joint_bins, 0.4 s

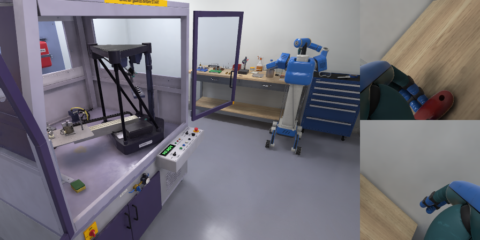R joints 105 35 -62 85 -108 95 -110, 598 48 524, 0 0 -100, 100 0 0, 96, tips 15 -12 123, 21 106 124, 4 106 125. L joints 41 54 -47 115 38 -73 53, 565 155 195, 0 0 -100, -99 16 0, 23, tips 15 -27 124, 21 -65 125, 5 -64 125. Torso joints 630. Base. Camera -3352 82 1075, 80 42 -43, 46 -89 -1

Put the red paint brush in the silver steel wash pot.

128 128 128 129 128 128 128 255 128 128 128 128 128 128 128 128 128 141 136 136 138 147 116 129 20 128 128 128 128 128 128 128 128 128 128 128 128 128
